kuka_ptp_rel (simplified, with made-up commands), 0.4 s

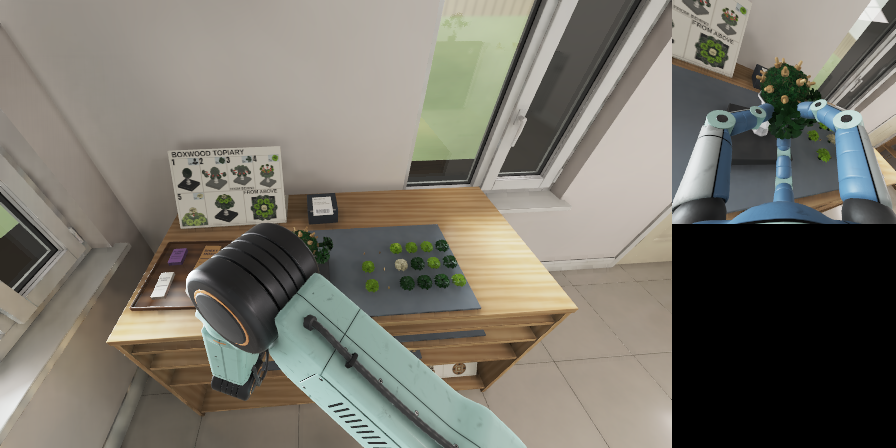R joints -40 50 112 73 -90 78, 509 153 949, 83 -55 -4, -55 -83 0, 32, tips 0 -21 145, 21 13 146, -23 13 146. Torso joints 269. Base. Head -20 42. Camera 51 181 1526, 70 -25 -67, -34 -94 0

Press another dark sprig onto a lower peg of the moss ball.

PTP_REL {A1 0.95, A2 0.17, A3 -0.60, A4 -0.90, A5 0.41, A6 -0.32}
GRIP(18.0)
